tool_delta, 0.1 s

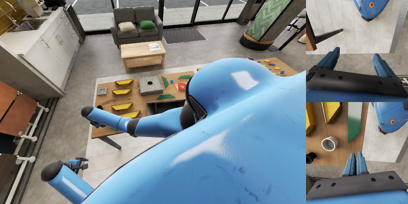R -390 771 289, 0 100 0, 46 0 -89, 8. L -445 773 -5, 0 100 1, -1 1 -100, 94. Base. Camera 928, 0 84 55, 100 0 0

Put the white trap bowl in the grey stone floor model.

R502498501500500500501 L500497500500500500500 B528455531
